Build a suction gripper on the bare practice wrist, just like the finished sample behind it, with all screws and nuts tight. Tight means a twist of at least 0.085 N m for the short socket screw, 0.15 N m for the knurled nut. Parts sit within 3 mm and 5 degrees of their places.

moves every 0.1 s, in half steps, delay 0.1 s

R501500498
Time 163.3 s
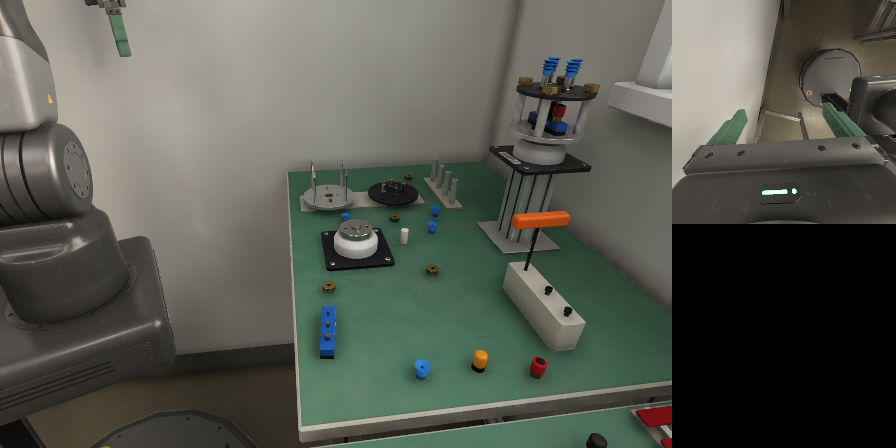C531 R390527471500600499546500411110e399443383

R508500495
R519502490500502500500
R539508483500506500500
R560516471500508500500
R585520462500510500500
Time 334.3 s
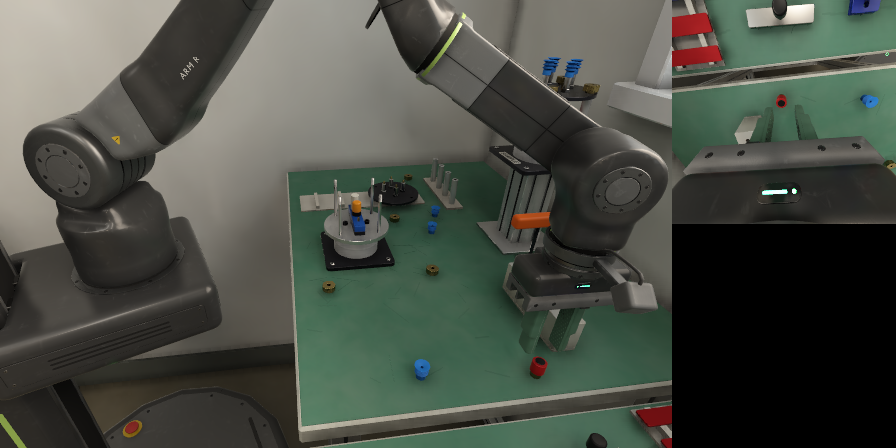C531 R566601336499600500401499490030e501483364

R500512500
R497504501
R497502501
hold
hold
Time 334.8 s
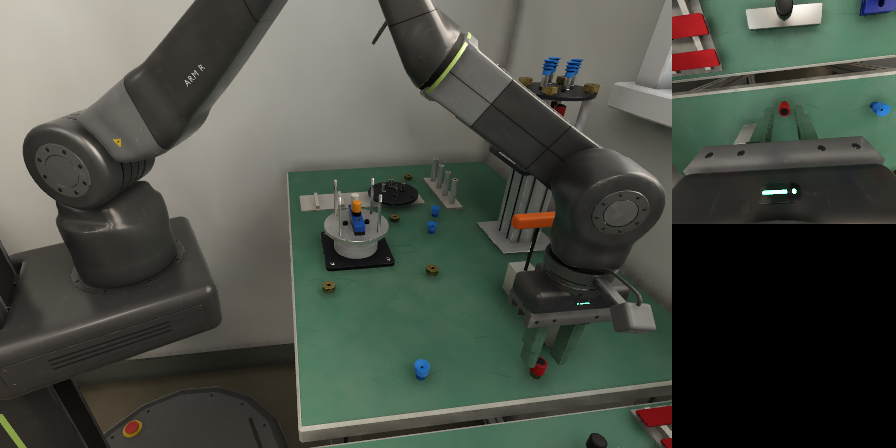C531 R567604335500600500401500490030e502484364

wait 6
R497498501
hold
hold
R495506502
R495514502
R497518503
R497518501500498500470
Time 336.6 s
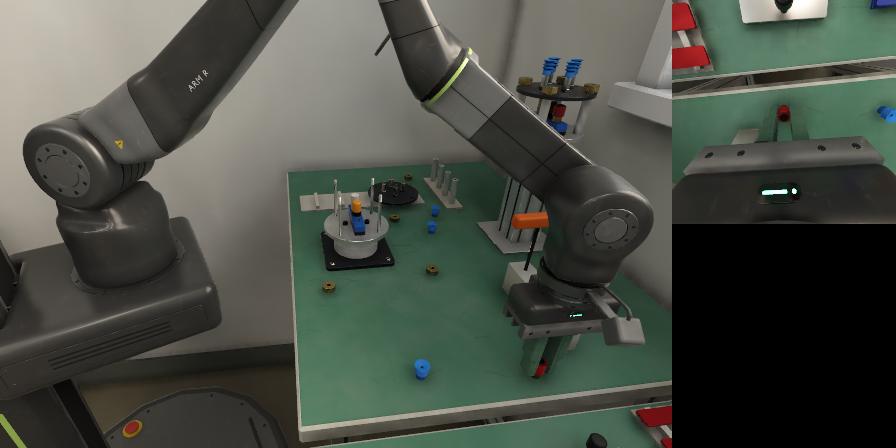C531 R566608336500600500401500489016e504487364

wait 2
R495486502
R493472506
R483454517
R468440533
R456428554
R447426572
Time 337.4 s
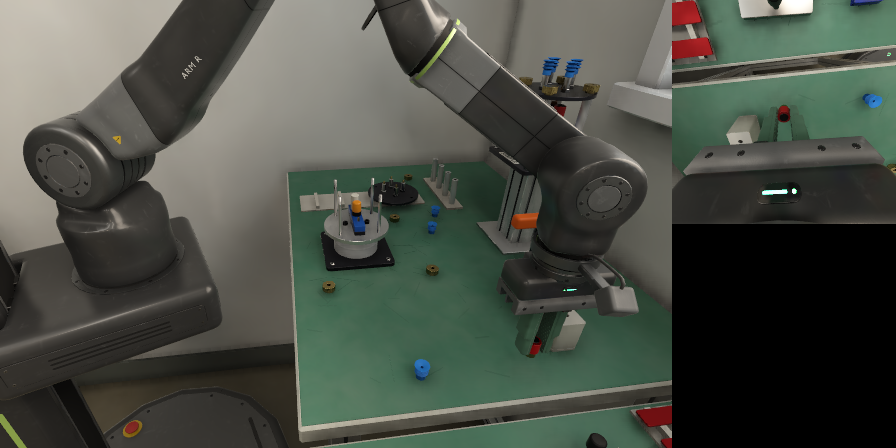C531 R562598341500600500401500489016e495475368

R436432583
R429442591
R424448593
R420452592
R416454590
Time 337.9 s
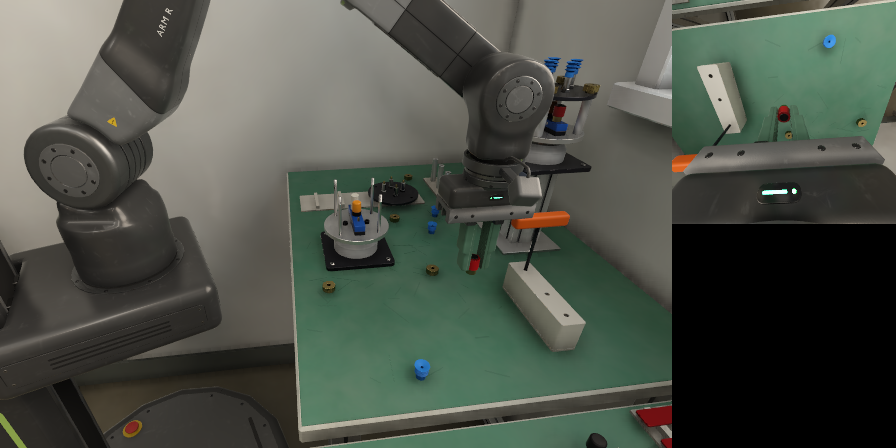C531 R544581365500600499401500489016e475458381

R416458590
R420462592
R422468592
R424478593
R427492590
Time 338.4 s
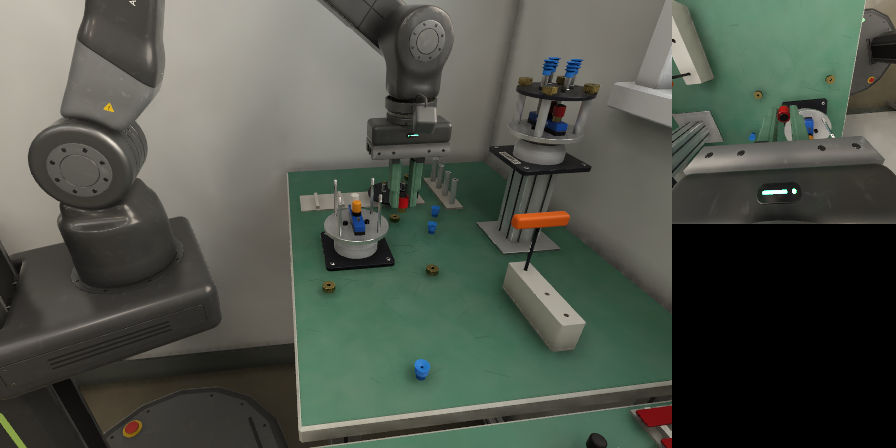C531 R522571390500600499401500489016e454448390

R441526576
R459558557
R480566531
R493552508
R498532499
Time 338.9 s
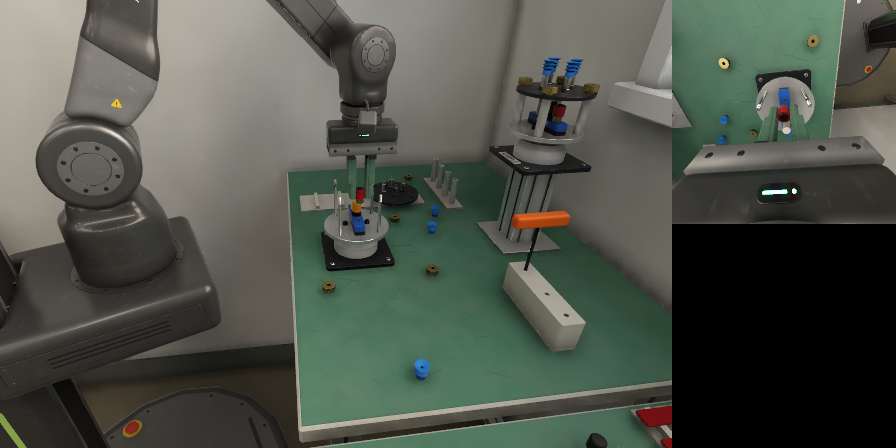C531 R511582405500600499401499489016e456450397

R496516499
hold
R497502501
hold
hold
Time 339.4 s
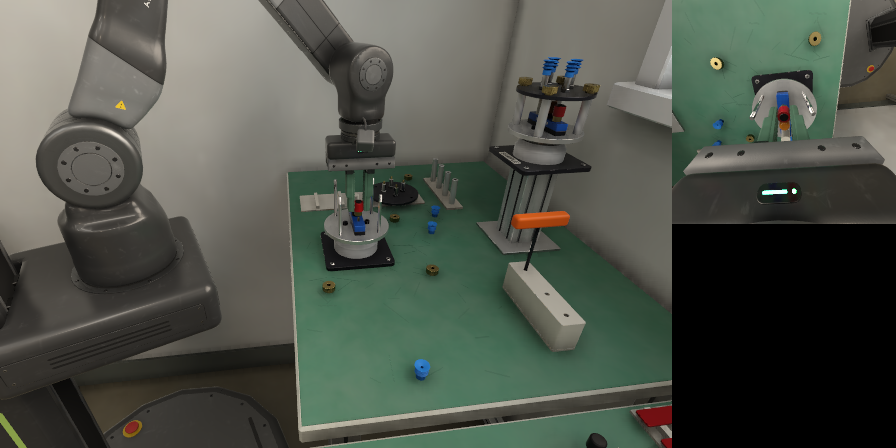C531 R510585405500600500401500489016e458451398

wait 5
R499500497
hold
hold
hold
R500502500
R500504500
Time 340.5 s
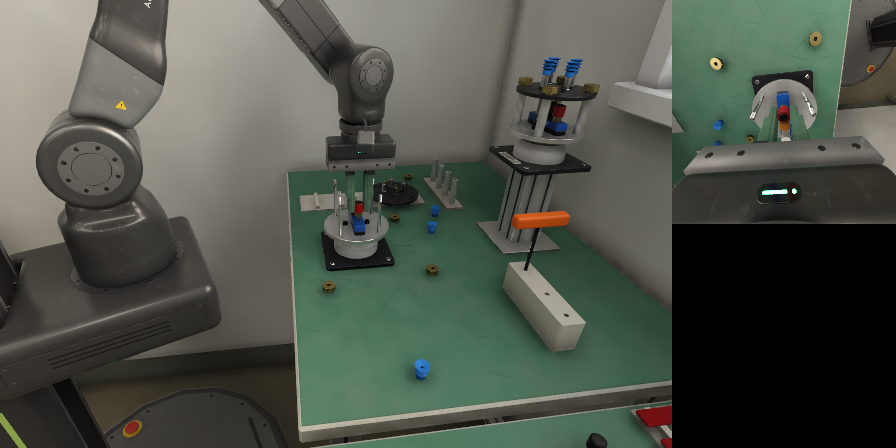C531 R511585404500600500401500489016e459451398

R500504500
R498504499
R497502501
R497502501
hold
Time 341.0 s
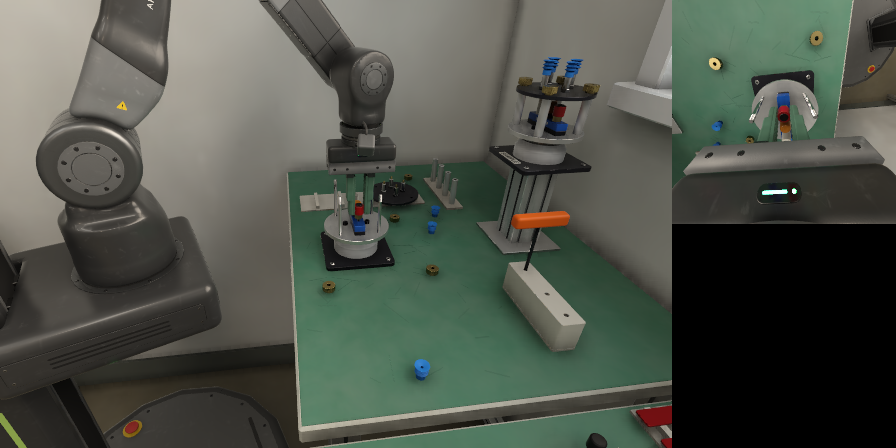C531 R511587405500600500401500489016e459451399

R498502499
R498502499
R498502499
hold
R498500499
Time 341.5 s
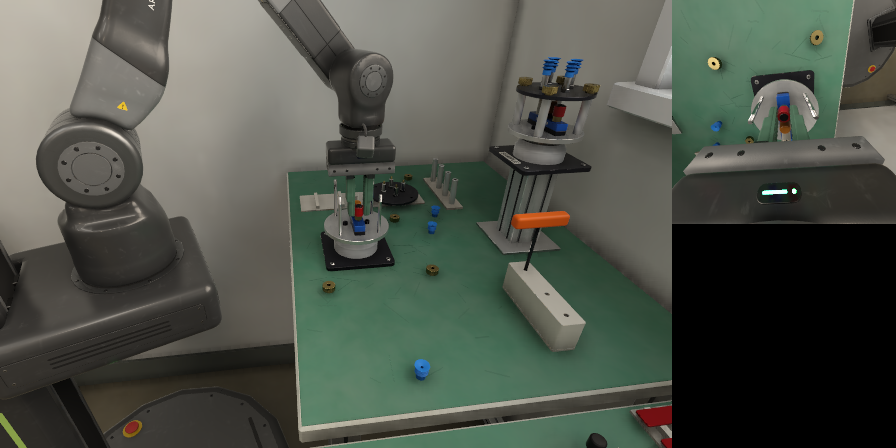C531 R511588405500600500401500489016e460452399

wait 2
R500502500
R500506500
R500508500
R498506499
hold
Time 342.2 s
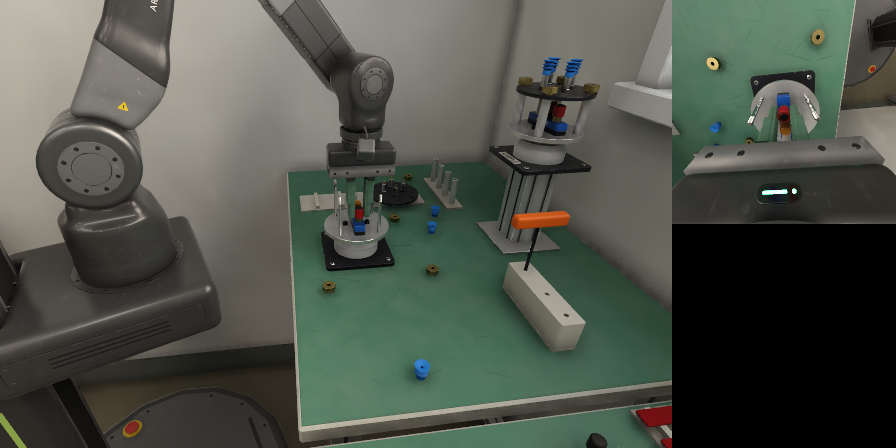C531 R511589405500600500401500489016e461452399

hold
R500502500
R500498500
hold
R500496500
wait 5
R501498498500500500515
R499498497500500500511
hold
hold
hold
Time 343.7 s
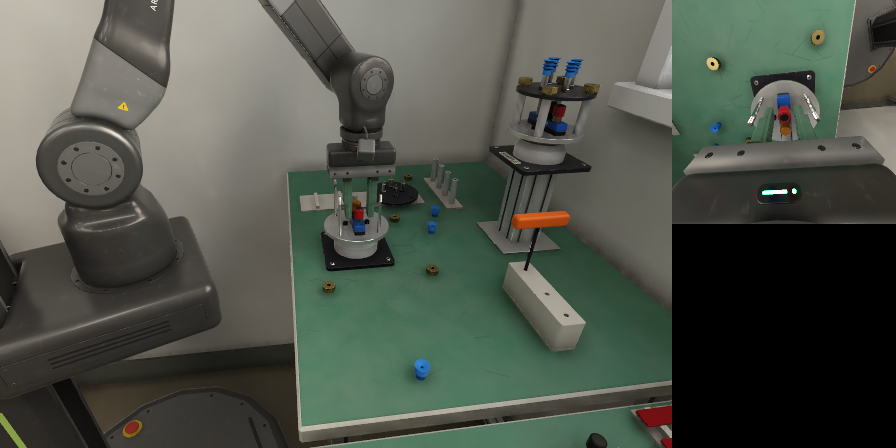C531 R511588405499600500401499489027e461452399

R498500499
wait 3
R498488499
R498472499
R501450503
R509432510500500500503
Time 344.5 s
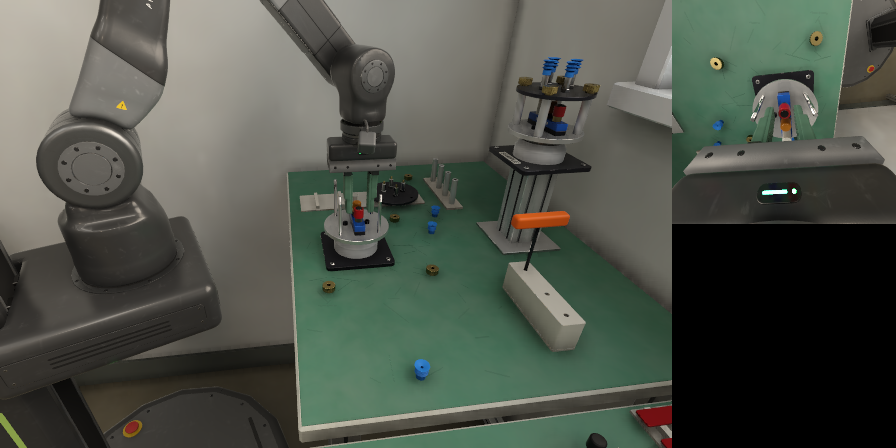C531 R511583405499600500401499489027e456450397

R535436532
R562454558
R579482575
R585506581500500500503
R586522582500500500496
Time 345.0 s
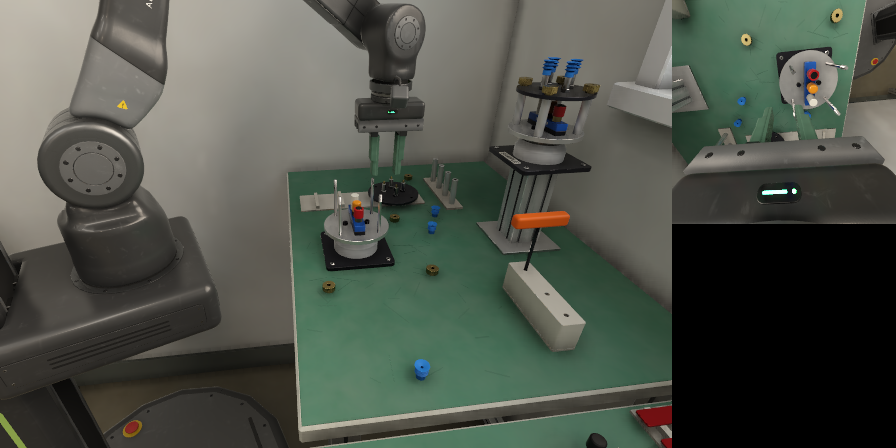C531 R528573421499600499401499489030e461453403

R583530579
R583536574503498499500
R586536573503498499506
R586530573
R585526575
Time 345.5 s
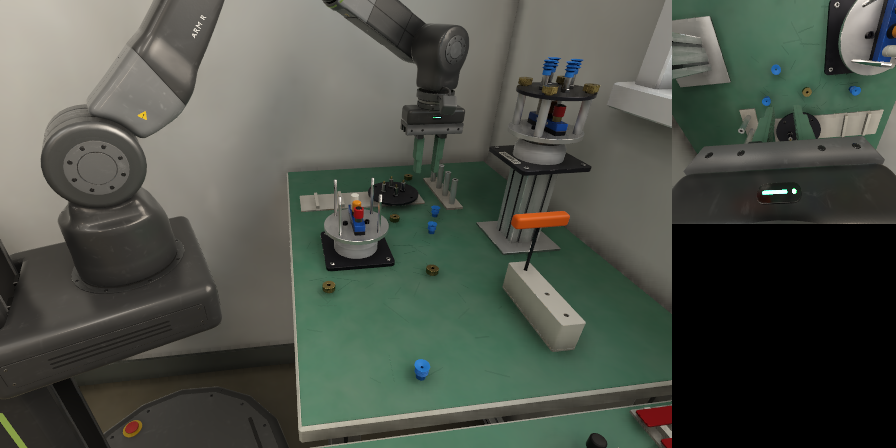C531 R552582442499600500401498488026e481471417

R580528571
R570530563
R553530546
R535528531
R518520515
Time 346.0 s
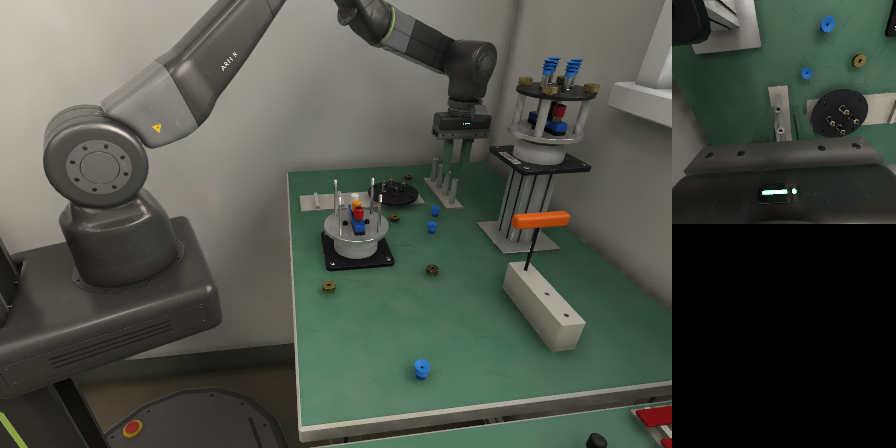C531 R569591457499600500401499488026e493489427

R505512504501498498500
R501506498
R499504497
hold
hold
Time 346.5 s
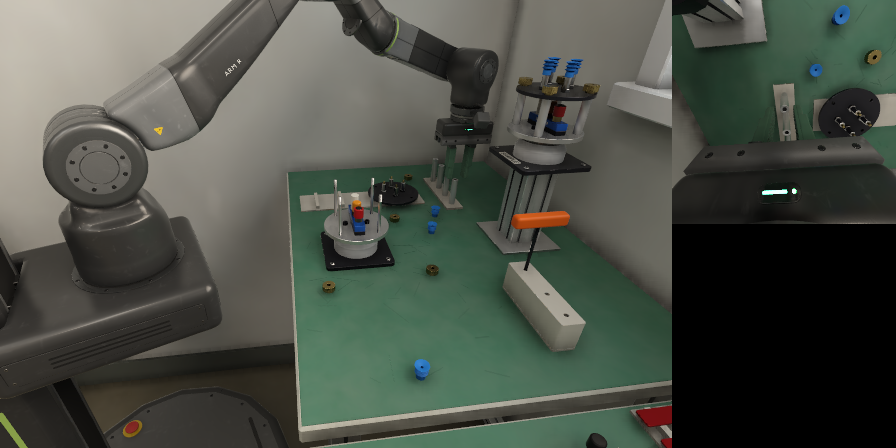C531 R570593457499600500401499487026e494491428

hold
hold
R498498499
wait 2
R499504497
R499512497
R501522498
R501528498
R498526499
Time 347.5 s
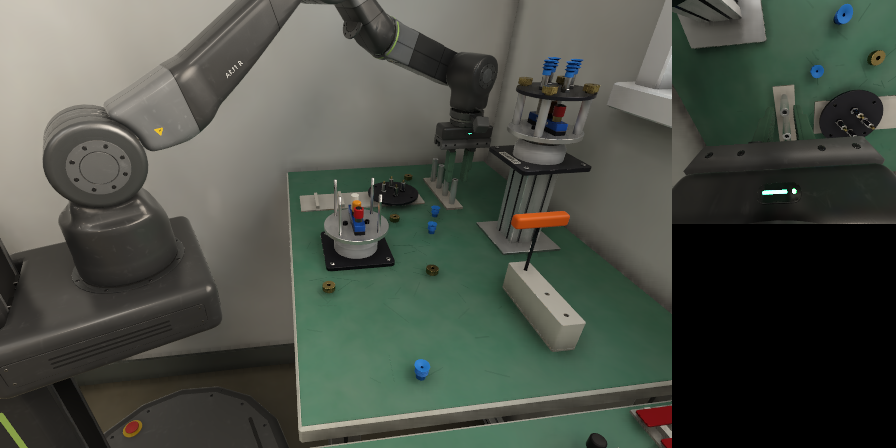C531 R570597457499600500401499487026e495493428

R496518499500500500474
R498508499
R498502499
hold
R498498499
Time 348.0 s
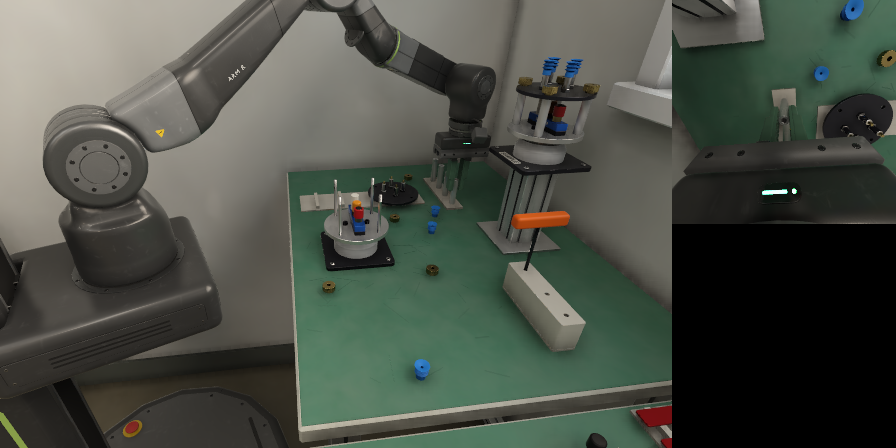C531 R570600457499600500401499487013e495495429

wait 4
R499494497
R497488497
R497480497
R496470494
R487458489500490500500
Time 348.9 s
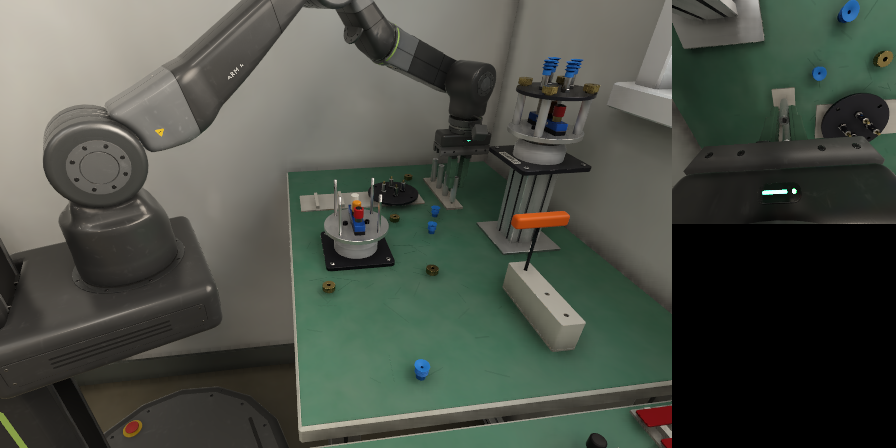C531 R570597457499600500401499487013e494492428

R472444483500478500500
R450436468500460500500
R430434452500444500500
R420434440500434500500
R415436436499430502500
